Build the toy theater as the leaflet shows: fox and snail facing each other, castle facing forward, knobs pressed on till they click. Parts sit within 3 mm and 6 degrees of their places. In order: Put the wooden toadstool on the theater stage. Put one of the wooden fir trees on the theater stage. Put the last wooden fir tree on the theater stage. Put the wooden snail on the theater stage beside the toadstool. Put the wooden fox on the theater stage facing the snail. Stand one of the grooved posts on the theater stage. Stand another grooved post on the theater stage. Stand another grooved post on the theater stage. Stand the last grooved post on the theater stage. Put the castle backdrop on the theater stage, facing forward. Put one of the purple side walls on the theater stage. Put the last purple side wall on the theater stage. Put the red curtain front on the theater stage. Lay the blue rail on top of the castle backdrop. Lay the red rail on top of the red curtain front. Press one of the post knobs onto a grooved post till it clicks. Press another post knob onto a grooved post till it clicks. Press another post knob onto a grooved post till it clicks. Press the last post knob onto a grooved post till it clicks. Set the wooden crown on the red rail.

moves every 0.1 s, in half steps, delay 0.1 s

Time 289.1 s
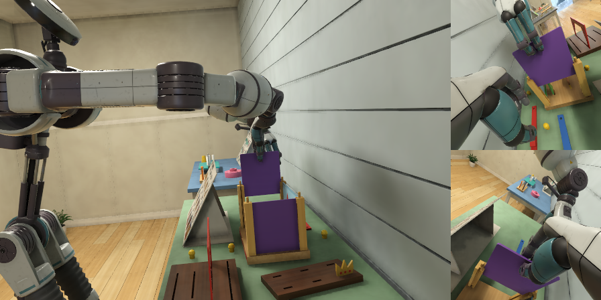C507 R529548591496600505496495600000t521548653i530567654m506568654e474486470 L543564631504599487466514593044t521475653i529410654m506410654e436469688

hold
R500502500
R500508502
R500512502
R500512500m500496499
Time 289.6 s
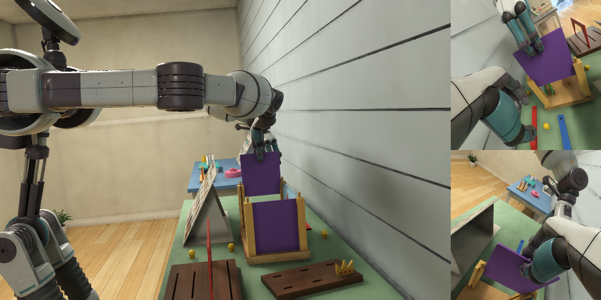C507 R529549591496600505496495600000t521548653i530567654m506568654e474486470 L543564631504599487466514593044t521475653i529410654m506410654e436469688

R500510500
R500512500
R500512500
R500514500e500502500
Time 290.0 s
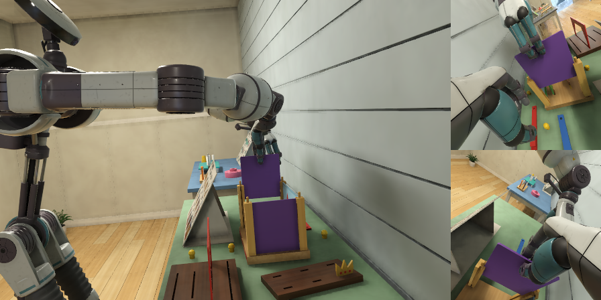C507 R529551591496600505496495600000t521548653i530567654m506568654e474487470 L543564631504599487466514593044t521475653i529410654m506410654e436469688

R500512500
R500512498
R498512498
R498514498
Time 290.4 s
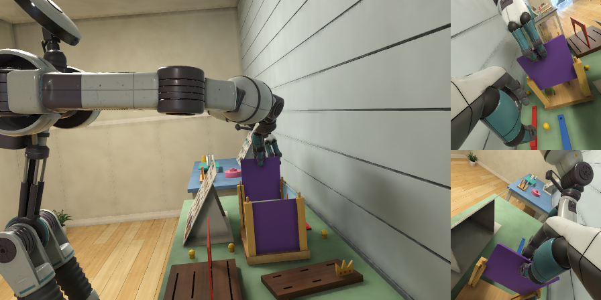C507 R529554591496600505496495600000t521548653i530567654m506568654e474488470 L543564631504599487466514593044t521475653i529410654m506410654e436469688

R500514500
R500512500
R500512502
R500512500
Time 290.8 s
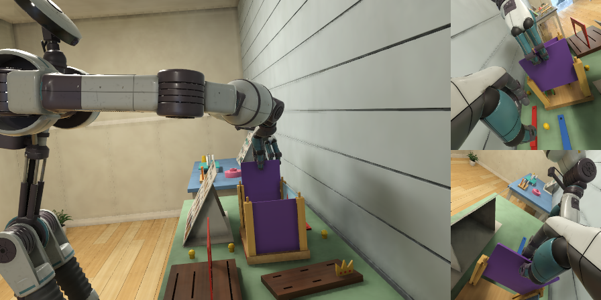C507 R529557591496600505496495600000t521548653i530567654m506568654e473490470 L543564631504599487466514593044t521475653i529410654m506410654e436469688

R500512500
R500512500
R498512502
R498514500
